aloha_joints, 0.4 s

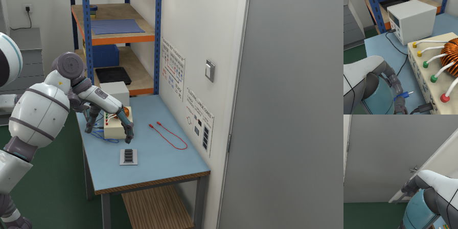R joints 79 32 -41 116 48 -113 53, 655 -111 1304, 0 0 -100, 100 0 0, 119, tips 21 -14 152, 30 130 154, 6 130 154. L joints -29 22 37 128 10 -90 110, 241 630 840, 40 -4 -92, 44 -87 22, 0, tips 25 -40 133, 29 -66 135, 9 -56 78. Torso joints 554. Base. Camera 1094 -1122 1974, -19 86 -48, 97 24 4
[-0.504, 0.379, 0.647, 2.232, 0.177, -1.571, 1.919, 0.00, 0.025, -0.040, 0.133, 0.029, -0.066, 0.135, 0.009, -0.056, 0.078, 1.373, 0.561, -0.714, 2.016, 0.843, -1.979, 0.922, 1.00, 0.021, -0.014, 0.152, 0.030, 0.130, 0.154, 0.006, 0.130, 0.154, 0.554, 0.000, 0.000, 0.000]

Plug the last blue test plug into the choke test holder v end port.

[-0.484, 0.433, 0.640, 2.199, 0.219, -1.616, 1.874, 0.00, 0.025, -0.046, 0.132, 0.030, -0.059, 0.130, 0.009, -0.056, 0.078, 1.373, 0.560, -0.715, 2.015, 0.843, -1.979, 0.922, 1.00, 0.021, -0.013, 0.152, 0.030, 0.130, 0.154, 0.006, 0.130, 0.155, 0.554, 0.000, 0.000, 0.000]
